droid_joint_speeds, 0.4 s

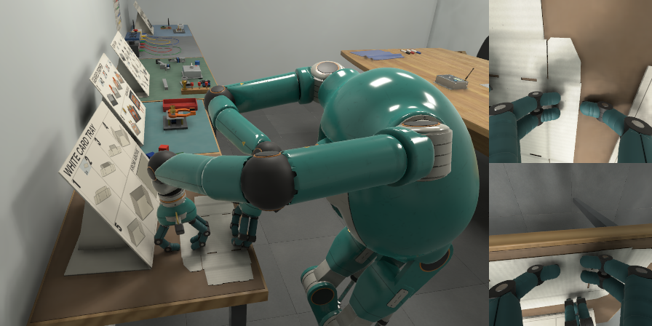R joints 102 29 -83 116 57 -85 21, 402 63 4, 34 10 -93, -3 99 10, 25, tips 0 -22 129, 12 20 130, -12 21 131. L joints 109 41 -92 79 -76 76 59, 528 69 2, -14 -1 -99, 99 1 -14, 25, tips 0 21 129, 12 -21 131, -12 -21 131. Torso joints 411. Base. Camera 540 810 629, -18 -86 -47, -98 20 2

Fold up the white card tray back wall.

[-0.02, 0.00, -0.02, -0.02, -0.02, 0.02, -0.01, 0.79, 0.000, 0.000, 0.000, 0.000, 0.000, 0.000, 0.000, 0.000, 0.000, -0.03, -0.03, -0.01, -0.04, -0.02, -0.02, -0.02, 0.78, 0.000, 0.005, 0.001, 0.000, 0.000, 0.000, 0.000, 0.000, 0.000, -0.002, 0.000, 0.000, 0.000]
